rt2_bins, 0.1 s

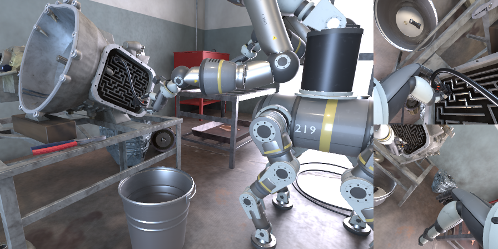R 361 53 620, 0 0 -100, 100 0 0, 81, tips 13 -10 103, 18 89 104, 3 90 105, -11 90 102, -24 88 86. L 601 341 548, 100 0 0, 0 0 100, 16, tips 13 -25 104, 21 -53 105, 5 -54 104, -8 -34 48, -18 -34 44. Camera -34 955 675, 56 -79 -24, -82 -58 0

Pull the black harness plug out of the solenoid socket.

0 128 128 128 128 128 128 0 128 128 128 128 128 128 128 128 128 128 128 128 128 128 128 127 128 128 128 128 128 252 128 128 128 128 128 128 128 128 128 128 128 128 128 128 128
